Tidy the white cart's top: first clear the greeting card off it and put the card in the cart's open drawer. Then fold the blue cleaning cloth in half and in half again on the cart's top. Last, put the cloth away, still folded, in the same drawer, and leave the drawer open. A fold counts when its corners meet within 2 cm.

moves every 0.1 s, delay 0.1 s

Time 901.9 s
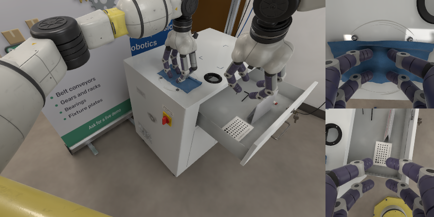C546 R581599375525593528575500433028t529473735i529526734m471527735r471473735e631476269 L521631440500600500564500423031t529528735i529472734m471471734r471528734e428555368

Lt500495500i500505500m500504500r500496500
Lt500495500i500504500m500504500r500496500
Li500504500m500504500r500496500
Lt500496500i500504500m500504500r500496500
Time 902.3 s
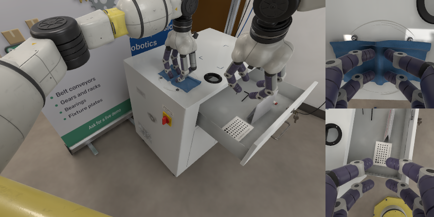C546 R581599375525593528575500433028t529473735i529526734m471527735r471473735e631476269 L521631440500600500564500423018t529521734i529477734m471477734r471523734e428555368

Lt500496500i500504500m500504500r500496500
Lt500496501i500504501m500504501r500497501
Lt500496501i500504501r500497501
Lt500495500i500504500m500504500r500496500
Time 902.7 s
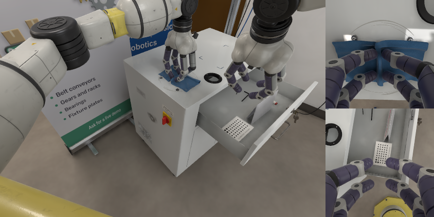C546 R581599375525593528575500433028t529473735i529526734m471527735r471473735e631476269 L521631440500600500564500423008t529516735i529482735m471482734r471518734e428555368

Lt500494500i500506500m500505500r500495500
Lt500497499m500505500r500495500
Lt500499499i500502499m500506500r500495500
Lm500507499r500493499
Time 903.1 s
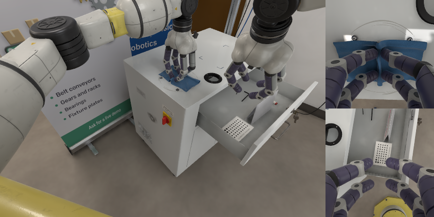C546 R581599375525593528575500433028t529473735i529526734m471527735r471473735e631476269 L521630440501600501564500423005t529514736i529483736m471484736r471516736e427555369

Lt500493498i500509497m500508497r500492497
Lt500486495i500520492m500517492r500482492
Lt500480491i500529487m500527487r500473487
Lt500480490i500531486m500528486r500472486
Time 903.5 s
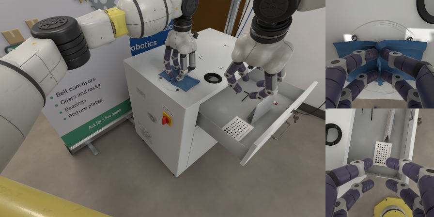C546 R581599375525593528575500433028t529473735i529526734m471527735r471473735e631476269 L521630440500600500564500423000t530511735i529486735m471486735r471514735e428554368

hold
hold
Li500528487
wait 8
L499500501
L499495501
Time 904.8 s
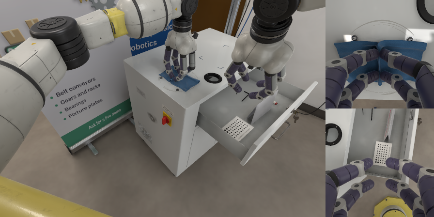C546 R581599375525593528575500433028t529473735i529526734m471527735r471473735e631476269 L521631440500600500564500423000t530511734i529486734m471487734r471512734e428555368

L498487501
L498478502
L498472503
L498469503
